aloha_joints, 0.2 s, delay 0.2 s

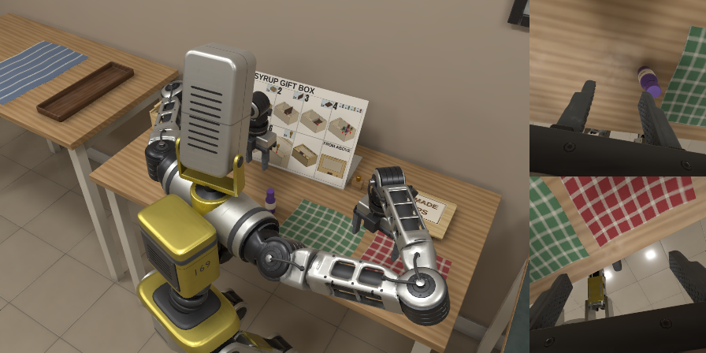R joints 137 71 -120 128 -70 93 -126, 320 -278 191, 0 0 -100, 0 -100 0, 110. L joints 88 51 -73 128 99 -103 88, 333 175 163, 0 0 -100, 19 -98 0, 50. Torso joints 350. Base. Camera -434 -689 1150, 50 54 -67, 73 -68 0
[1.542, 0.897, -1.272, 2.229, 1.723, -1.803, 1.537, 0.45, 2.385, 1.240, -2.096, 2.239, -1.226, 1.622, -2.201, 1.00, 0.350, 0.000, 0.000, 0.000]

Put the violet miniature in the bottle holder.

[1.495, 0.711, -1.332, 2.202, 1.633, -1.759, 1.428, 0.45, 2.381, 1.242, -2.099, 2.241, -1.231, 1.618, -2.200, 1.00, 0.351, 0.000, 0.000, 0.000]
